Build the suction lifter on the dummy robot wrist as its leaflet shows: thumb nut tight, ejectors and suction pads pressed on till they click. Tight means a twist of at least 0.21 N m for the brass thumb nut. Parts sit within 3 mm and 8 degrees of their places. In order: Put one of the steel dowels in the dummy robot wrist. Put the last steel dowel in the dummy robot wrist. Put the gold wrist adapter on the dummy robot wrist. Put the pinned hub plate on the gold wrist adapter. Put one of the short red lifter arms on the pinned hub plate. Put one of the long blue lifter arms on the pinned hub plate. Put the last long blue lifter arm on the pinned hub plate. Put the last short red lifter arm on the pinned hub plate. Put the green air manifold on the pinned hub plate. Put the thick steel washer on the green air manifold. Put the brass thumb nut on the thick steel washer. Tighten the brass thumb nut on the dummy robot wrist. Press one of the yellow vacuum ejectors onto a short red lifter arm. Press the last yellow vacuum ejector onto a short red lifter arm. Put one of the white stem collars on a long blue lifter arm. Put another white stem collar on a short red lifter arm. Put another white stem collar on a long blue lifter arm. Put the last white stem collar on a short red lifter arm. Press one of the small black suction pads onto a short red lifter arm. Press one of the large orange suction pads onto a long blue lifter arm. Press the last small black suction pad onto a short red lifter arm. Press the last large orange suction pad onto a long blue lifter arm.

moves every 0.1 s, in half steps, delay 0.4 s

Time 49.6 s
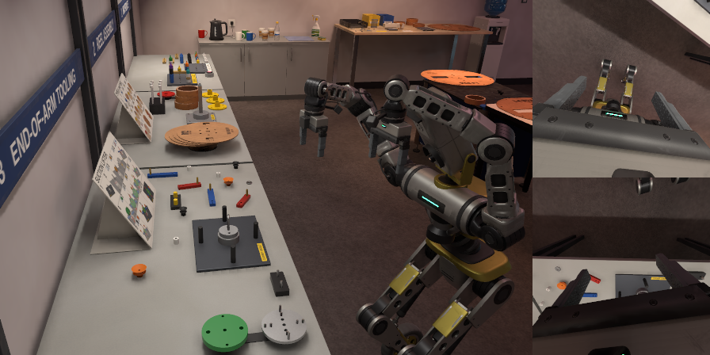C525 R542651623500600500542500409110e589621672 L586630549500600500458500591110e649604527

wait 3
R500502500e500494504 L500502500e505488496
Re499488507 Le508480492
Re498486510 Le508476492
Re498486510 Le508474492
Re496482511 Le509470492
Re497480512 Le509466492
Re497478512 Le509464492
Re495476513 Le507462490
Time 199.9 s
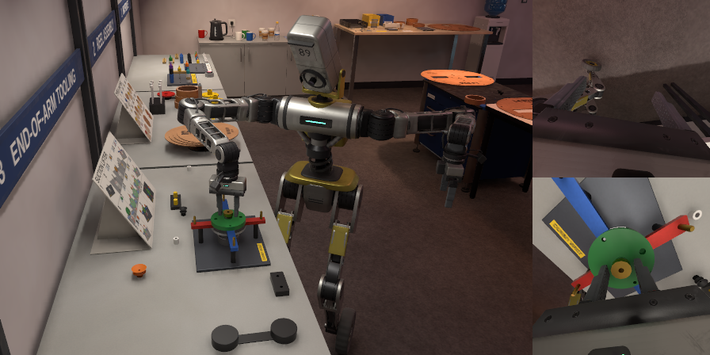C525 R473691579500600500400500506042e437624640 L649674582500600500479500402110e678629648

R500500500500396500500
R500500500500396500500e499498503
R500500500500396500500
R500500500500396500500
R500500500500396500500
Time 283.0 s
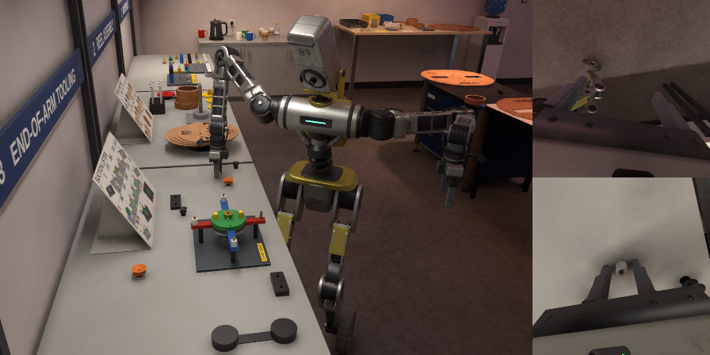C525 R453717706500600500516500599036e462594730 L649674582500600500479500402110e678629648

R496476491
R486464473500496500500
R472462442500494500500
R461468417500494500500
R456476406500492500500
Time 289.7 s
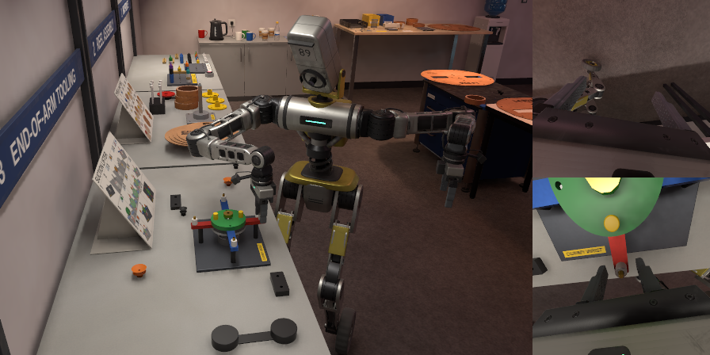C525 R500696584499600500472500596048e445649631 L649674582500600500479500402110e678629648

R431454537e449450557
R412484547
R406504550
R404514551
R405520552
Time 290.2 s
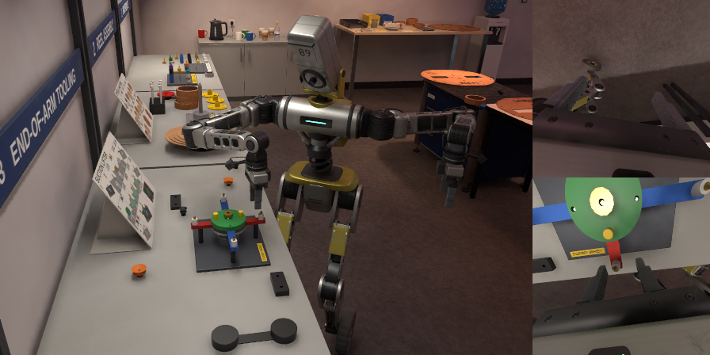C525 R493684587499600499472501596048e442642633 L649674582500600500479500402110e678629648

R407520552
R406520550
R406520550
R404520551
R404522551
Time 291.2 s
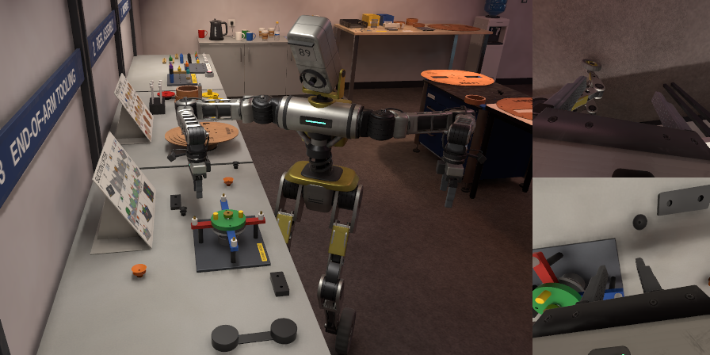C525 R442692616500600500472500596048e426637685 L649674582500600500479500402110e678629648

R490528507
R498516501
hold
R500500500
hold
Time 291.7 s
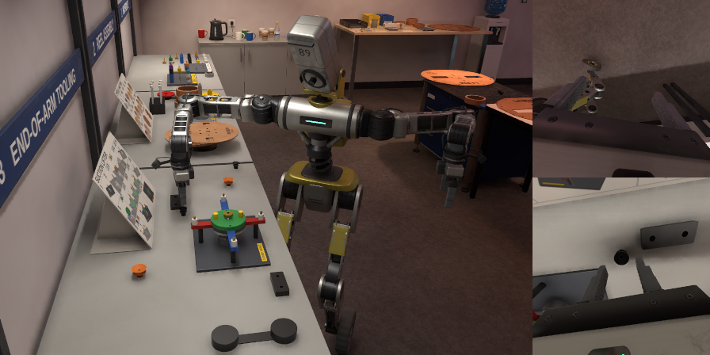C525 R428703623500600500473500596048e428635694 L649674582500600500479500402110e678629648

R500502500
R502518499
R502534499
R500544500
R500546500
R500536500
R500522500
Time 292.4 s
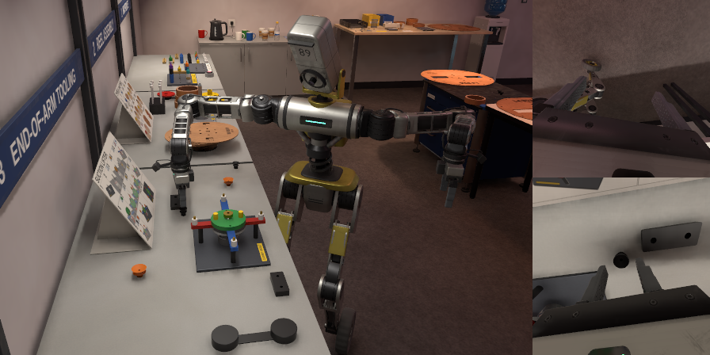C525 R428707623500600500473500596048e428636694 L649674582500600500479500402110e678629648

R500510500
hold
hold
R502500499500500500460
R500500500500500500460
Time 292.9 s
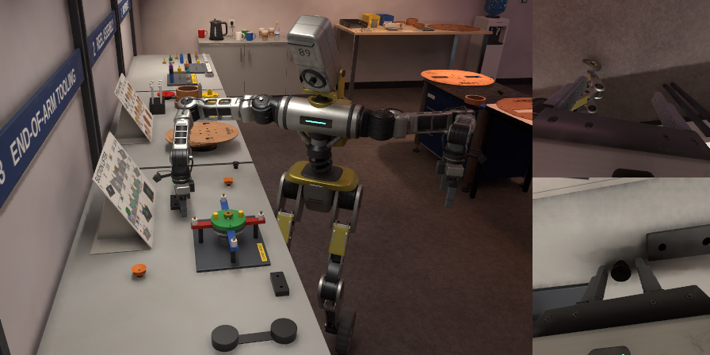C525 R428716623500600500473500596048e427638692 L649674582500600500479500402110e678629648

R500500500500500500460
hold
R500500500500500500460
R500500500500500500490
R500496500500500500490
R502480499500500500490
R505460498500500500490
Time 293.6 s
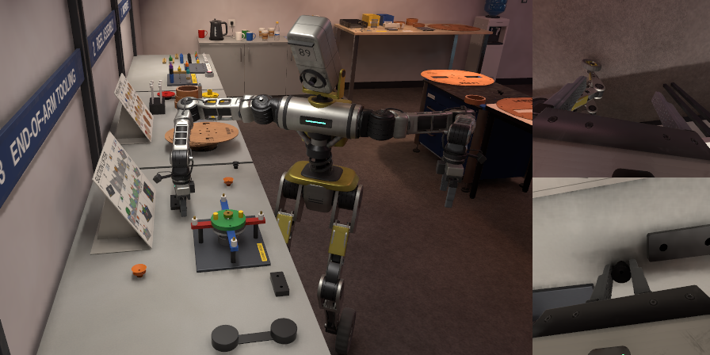C525 R428716623500600500473500596027e427638692 L649674582500600500479500402110e678629648

R521438489500500500490
R541422478
R562426466
R578440459502498499500
R587452453e494508433
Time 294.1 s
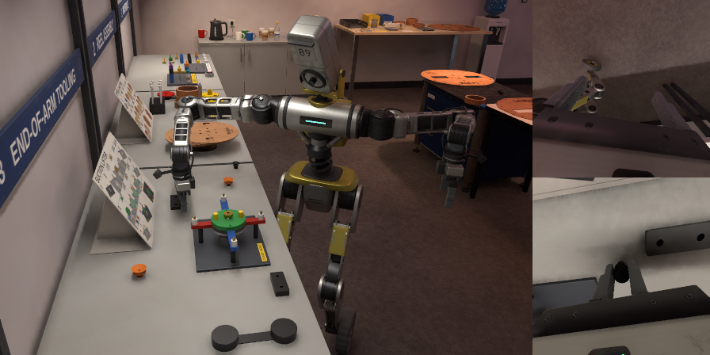C525 R429710623500600500473500596022e428637693 L649674582500600500479500402110e678629648

R591460449e498508420
R594466450e504512413
R594468450e508508409
R594466450
R594466450
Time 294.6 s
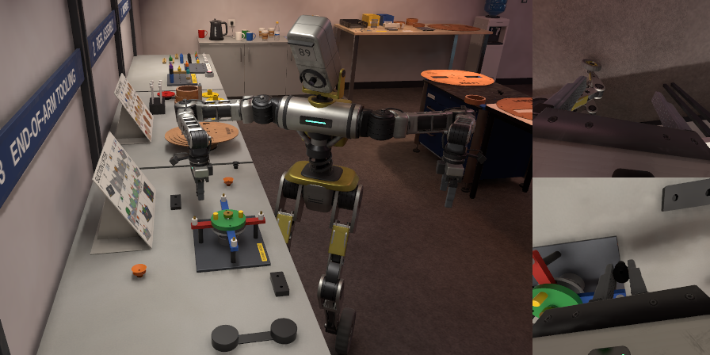C525 R448693612499600500472500596022e426638683 L649674582500600500479500402110e678629648

R594466450
R591468449
R593474448
R592484451e550484415
R576506460e544478435
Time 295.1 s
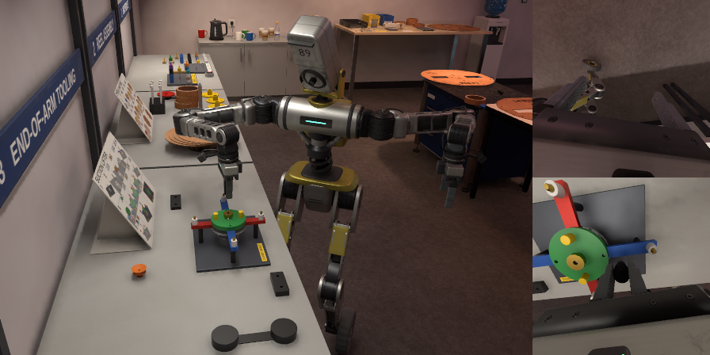C525 R477682597500600500473500596022e431640651 L649674582500600500479500402110e678629648

R554524470e534494457
R530532485e519510479
R511530495
R502520499
R500510500
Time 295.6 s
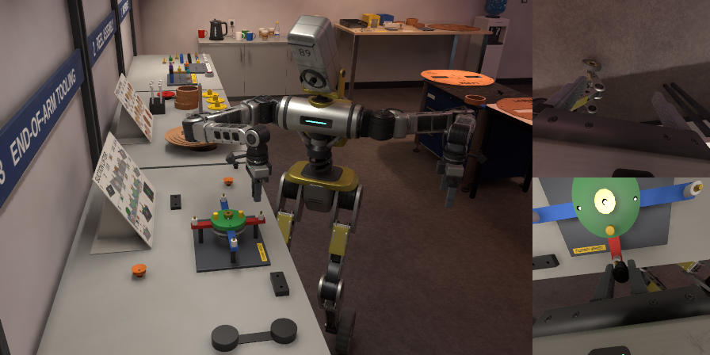C525 R497680585499600501472499596022e442636632 L649674582500600500479500402110e678629648

R500504500
R500502500500500500490
R500500500500500500490
R500500500500500500490
hold
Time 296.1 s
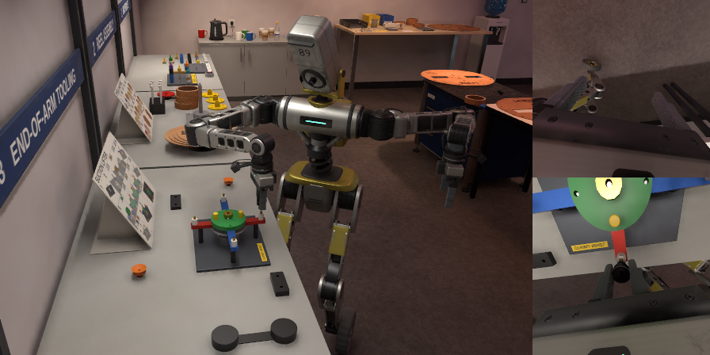C525 R500686584500600500472500596025e444639629 L649674582500600500479500402110e678629648

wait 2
R498502501498500501500
R498506501
R500510500
R500510500
R500510500
R500510500
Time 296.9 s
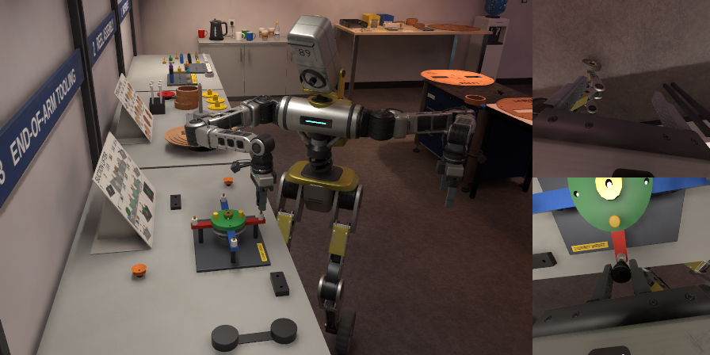C525 R499686584500600499472501596028e444639630 L649674582500600500479500402110e678629648

R500510500
R500510500
R500512500501500502500
R500510500
R500510500
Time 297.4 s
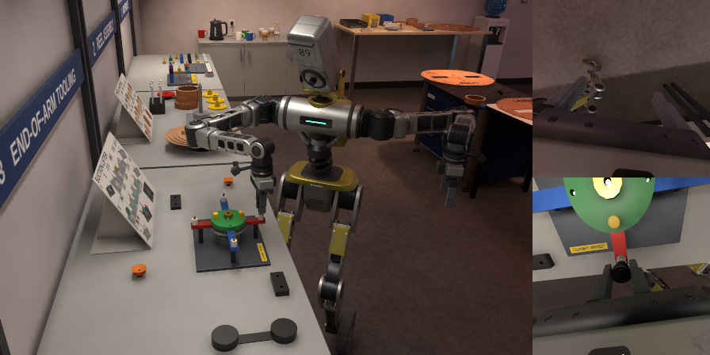C525 R500689584500600499472501596028e444640630 L649674582500600500479500402110e678629648

R500514500
R498518501
R498522501
R498526501
R498530501
R499502498500500500500
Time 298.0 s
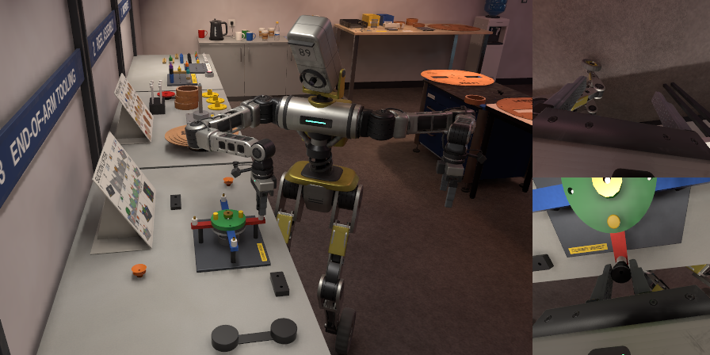C525 R500690584499600499472501596028e444641630 L649674583500600500479500402110e678629648

hold
hold
hold
hold
hold
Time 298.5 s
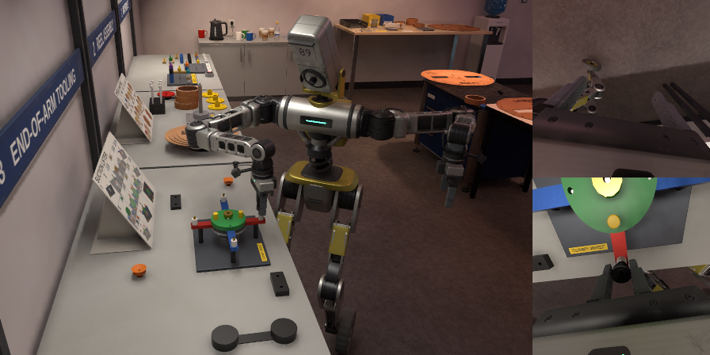C525 R500691584499600499472501596028e444641630 L649674583500600500479500402110e678629648

R500500500
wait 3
R500500500500500500514 L500500500500500500460
L500500500500500500460
L500500500500500500460
L500500500500500500487
hold
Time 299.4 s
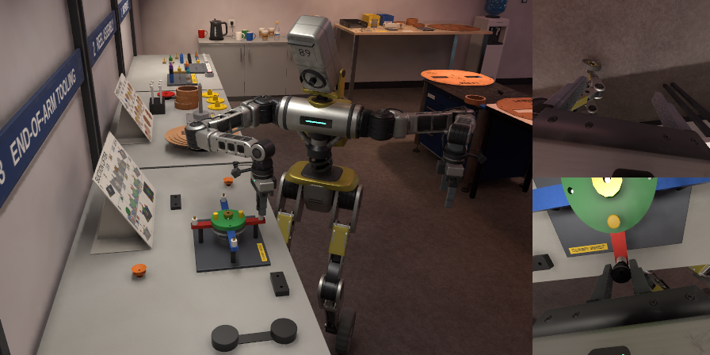C525 R500691584499600499472501596028e444641630 L649674582500600500479500402110e678629648

hold
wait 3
R500488500 L502502499500504500500
R498470501503500501500 L503504497500510500500
R487454515 L504506494500516500500
R471446533 L506510493500522500500
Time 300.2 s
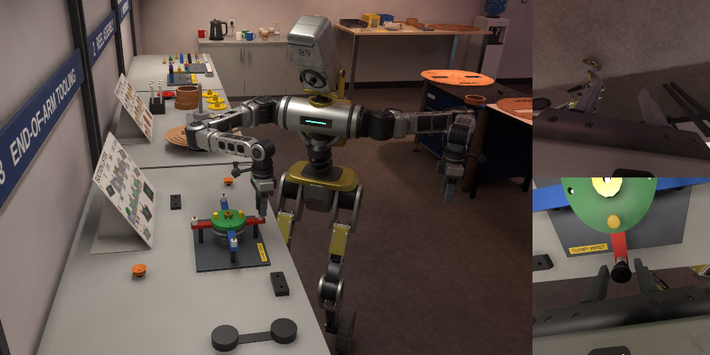C525 R500691584499600499472501596042e444641630 L649674582500600500479500402062e678629648

R450456555 L507508495500522500500
R436474569 L505506496500520500500
R433488577 L502506495500514500500
R432494580 L503504497500508500500
R430496579 L502502499500504500500
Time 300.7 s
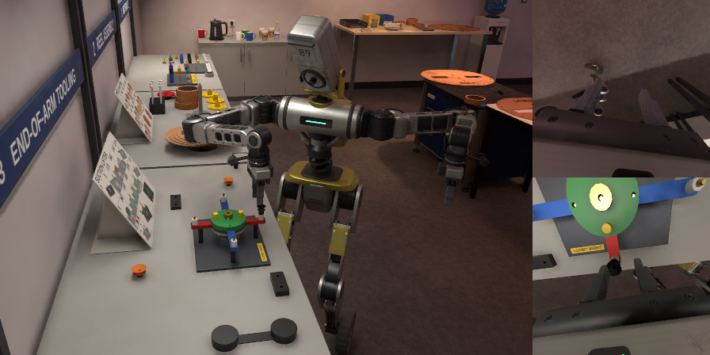C525 R495680589499600499472500596042e442637633 L650675581500600500465500406062e679629647

R430496579502498499500
R432496578 L500500500
R432496578
R432496578
R432496578
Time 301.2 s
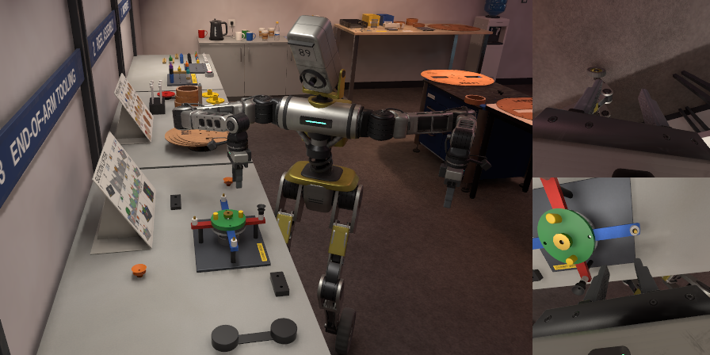C525 R477677610499600499472501596042e429635658 L651677580500600500457500410062e679629647

R430496579
R430496579
R432496578e546486611
R431494576e552492599
R433496575e556494587
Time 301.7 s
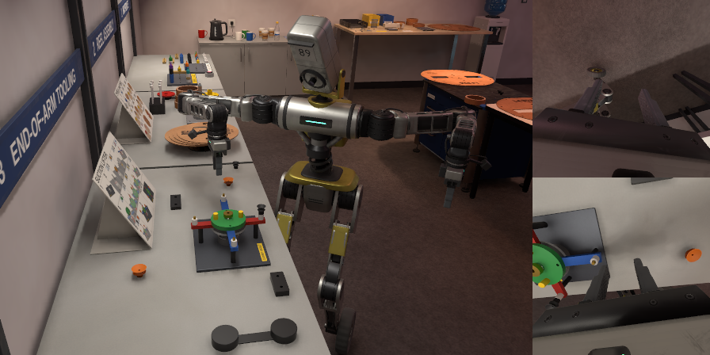C525 R458676632499600499472500596042e427632693 L651676580500600500457500410062e679629647

R434496575e555496576
R442496567
R452496556502500499500
R465498539
R477498523
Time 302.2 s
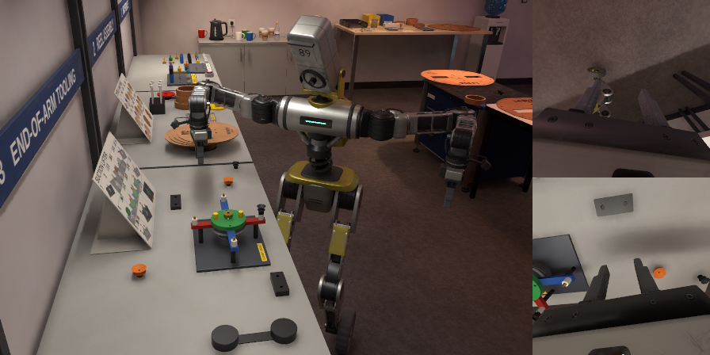C525 R440675653500600499472500596042e441629723 L651676580500600500457500410062e679629647

R488500512
hold
hold
hold
B500500497
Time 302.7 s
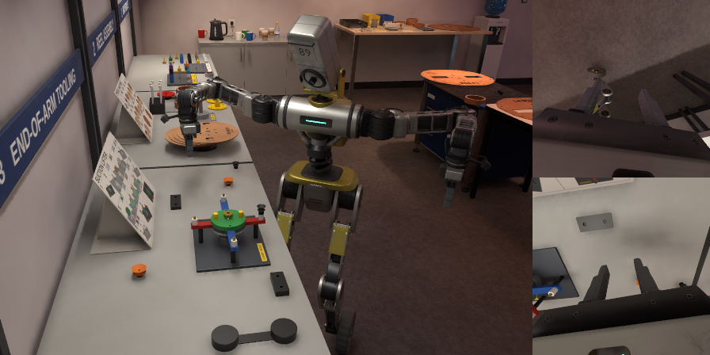C525 R430674665500600500472500596042e450628733 L651676580500600500457500410062e679629647

B500500492
B501500485
B501500478
R500500500 L499500498 B501500471
R501500502 B501500464
B502500458
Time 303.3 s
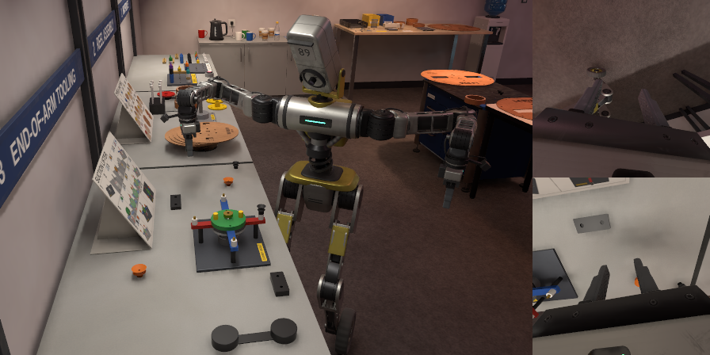C525 R429674667500600500473500596042e451628735 L650676579500600500455500411062e678629645

B502500452
R498500501500502500500 L497500499 B502500447
L498500501500502500500 B502500441
L500500500 B502500436
B503500432
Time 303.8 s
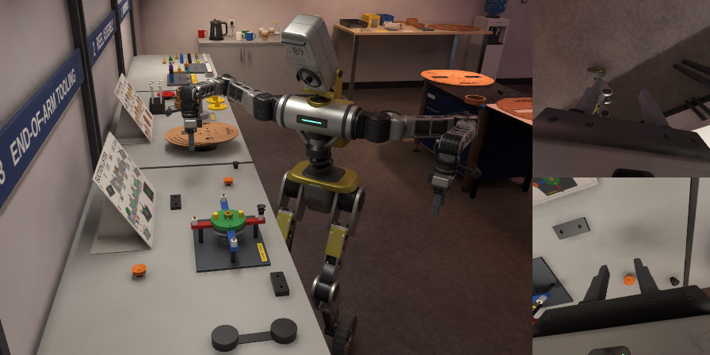C525 R430674683500600500486500599042e460628746 L636676566500600500444500417062e674629630

R501500502 B503500429
B503499425
B503499422
L498500501 B503500420
B503500418
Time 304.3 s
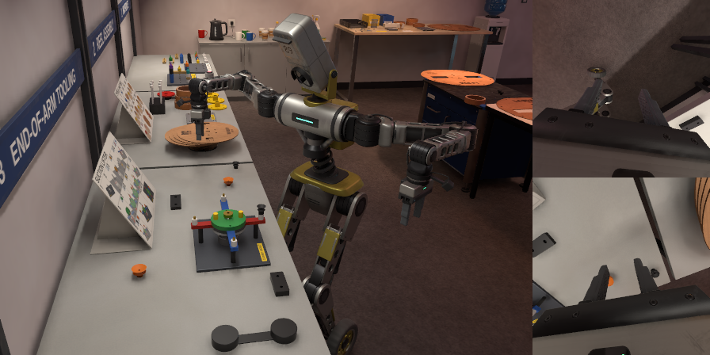C525 R437674715500600500514500599042e485628769 L605677548500600500423500436062e657629597

L500500500 B503500417
B503500417
B503500417
B503500417
B503500418
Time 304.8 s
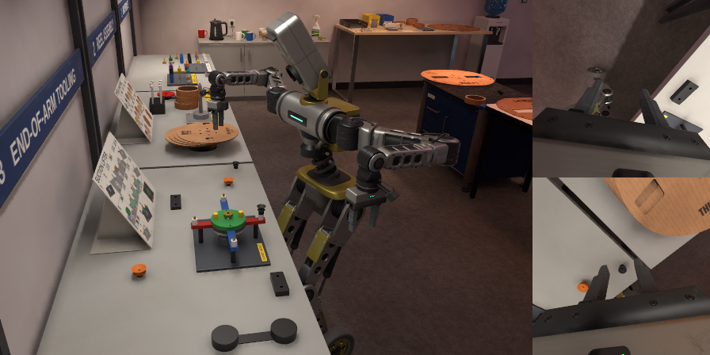C525 R456674748500600500543500590042e517628785 L564677538500600500407500462062e629629568

B504500420
B504499422
B503499425
B502500429
B502500433
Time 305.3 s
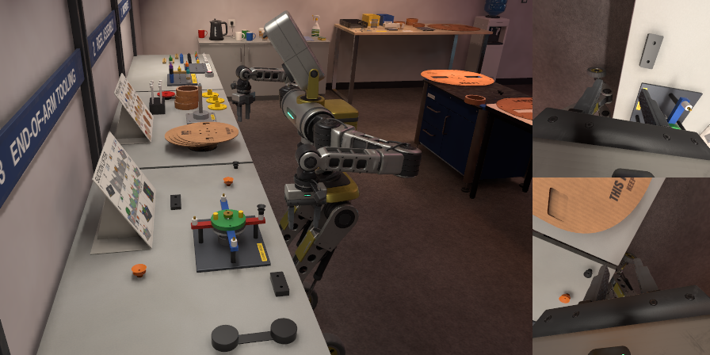C525 R484674774500600500569500572042e554628790 L522676540500600500400500493062e593629549

B502500437
L500500500 B502500442
B502500448
R499500498 B502500453
B502500459
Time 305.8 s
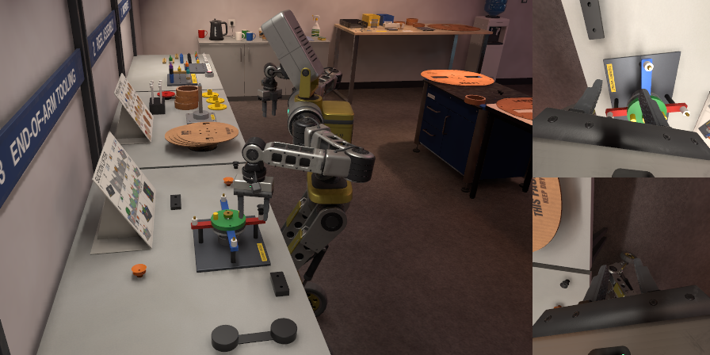C525 R511674788500600500585500553042e580628787 L491677551500600500401500517062e565629543

B502500465
L502500499 B501500472
Le500510500 B501500478
R500500500 B500500485
R497500499500498500500 L499500498 B500500492
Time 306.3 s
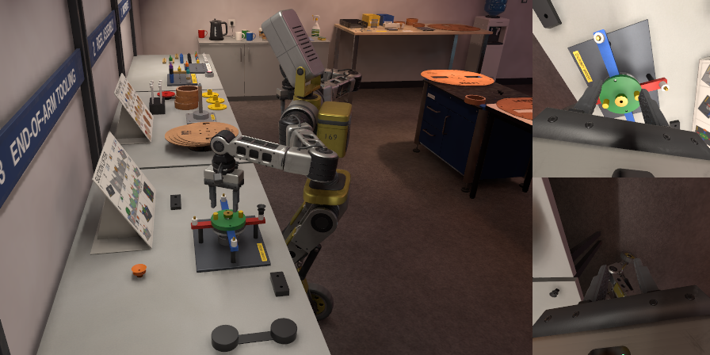C525 R532674793500600500593500537042e601628779 L470676564500600500406500535062e540629543

R498500501
L502500499500498500500
hold
hold
hold
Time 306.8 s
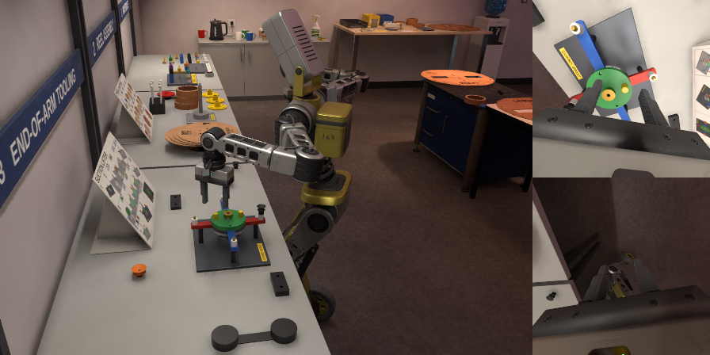C525 R540674794500600500595500532042e609628775 L464676569500600500409500540062e531630544

L496504517
L495508539
L490514568
L487520589500498500500
L487522600
L487522604500498500500
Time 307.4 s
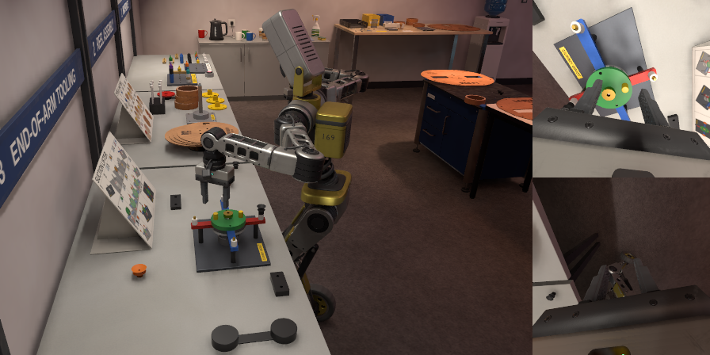C525 R540674794500600500595500532042e609628776 L464677571500600500408500539062e530630544

L487522604
L489522605502498499500
L492522606
L494522605501498502500
L496522605
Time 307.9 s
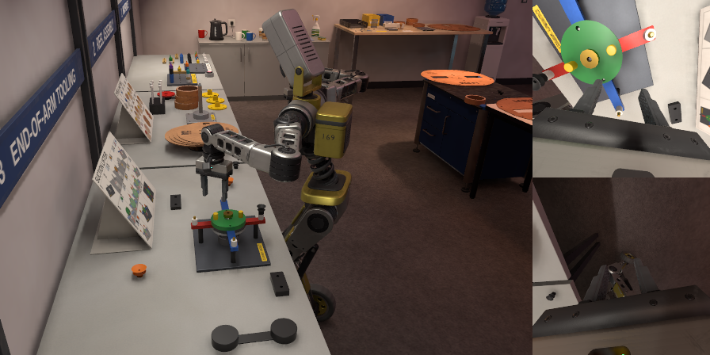C525 R540674794500600500595500532042e609628776 L461682594500600500408500538062e512629544

L498522606500498500500e388514569
L500524605502496499500
L503522606
L507522606
L509522605500498500500
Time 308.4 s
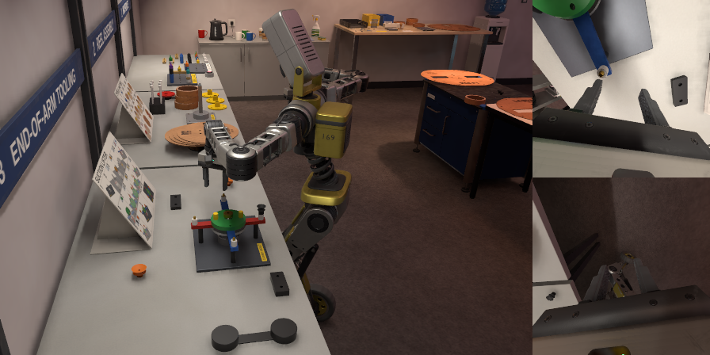C525 R540674794500600500595500532042e609628776 L459688623500600500407500537062e482634555

L511522604
L513522605
L514524603
L515524598501498502500
L514522586
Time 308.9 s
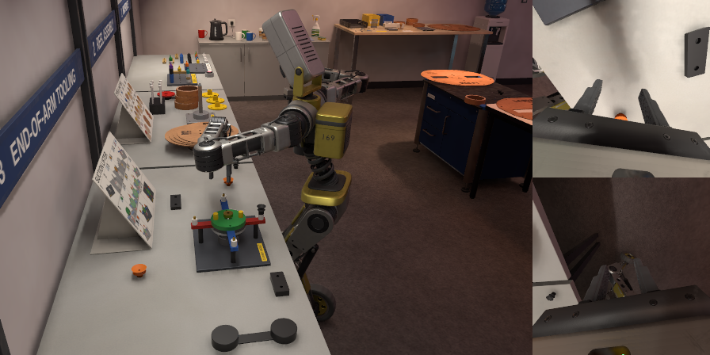C525 R540674794500600500595500532042e609628776 L461694652500600500406500535062e457639580

L511520570
L505520546
L502516525502500499500
L502510510
hold
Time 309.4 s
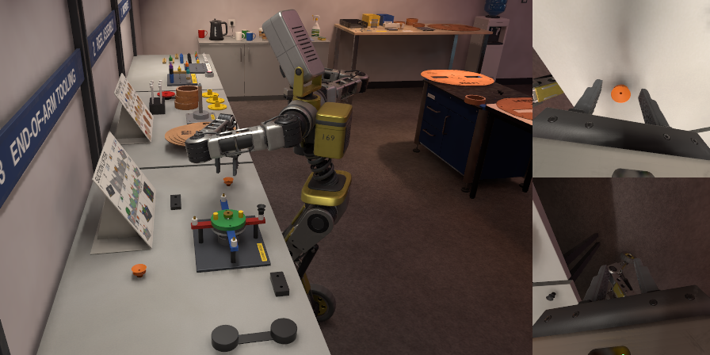C525 R540674794500600500595500532042e609628776 L465701679500600499406500534062e448645609

hold
hold
L497518499
L497536499
L498546501
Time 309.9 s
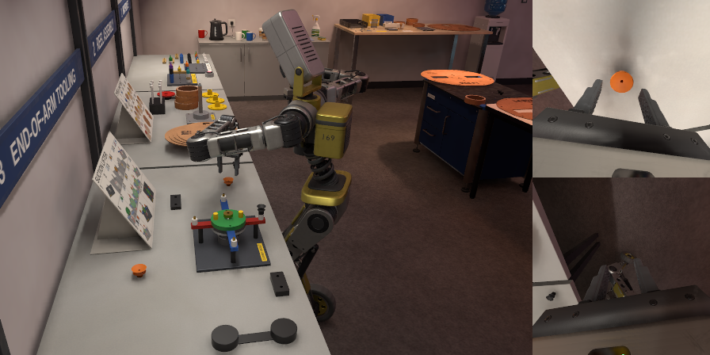C525 R540674794500600500595500532042e609628776 L466704686500600500406500533062e448648616

L500544500
L500534500
L500522500
L500510500
hold
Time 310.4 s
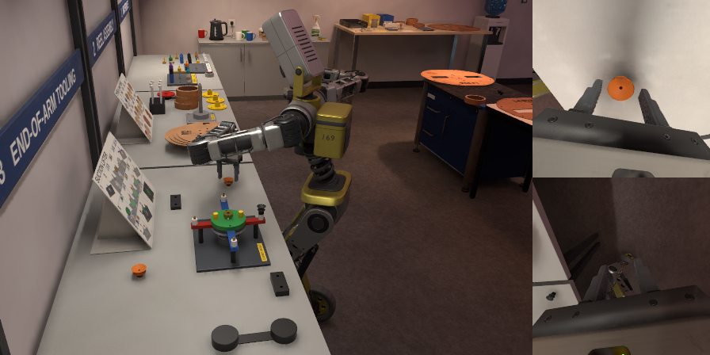C525 R540674794500600500595500532042e609628776 L465712686500600500406500533062e448651616

L500500500
hold
L500500500501500502460
L500500500501500502460
L500500500500498500460
L500500500500498500490
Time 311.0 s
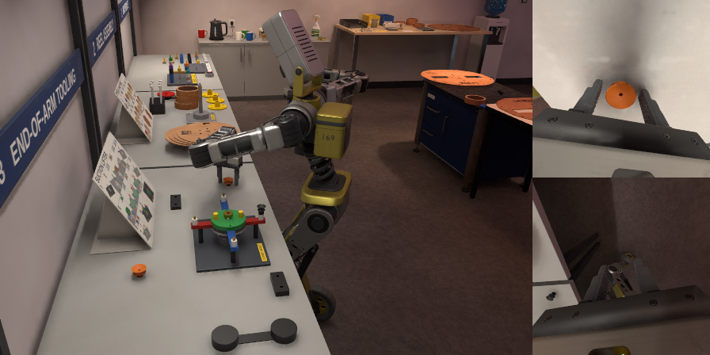C525 R540674794500600500595500532042e609628776 L465716686500600500406500533062e449653616

L500496500500500500490
L498482496500502500490
L493464490500500500490
L479450463500500500490
L467448434
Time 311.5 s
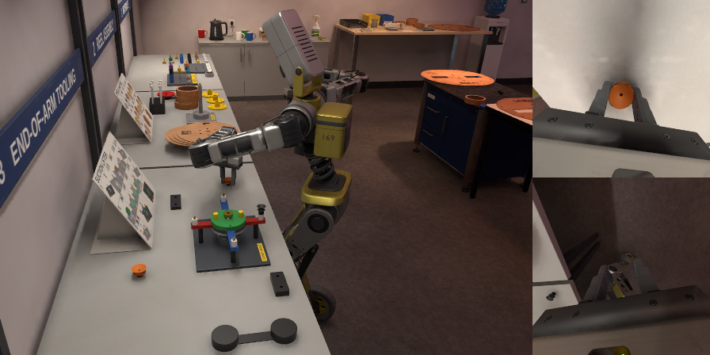C525 R540674794500600500595500532042e609628776 L465716686499600500406499533035e449653616

L457456416e509460411
L451470408
L449478404
L449480402
L449480402
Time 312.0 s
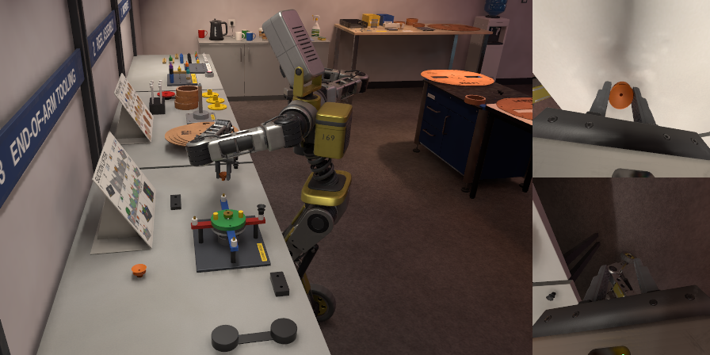C525 R540674794500600500595500532042e609628776 L460705676499600501406499533034e449648607

L449482402
L452482401
L458482398
L468480396
L477478392
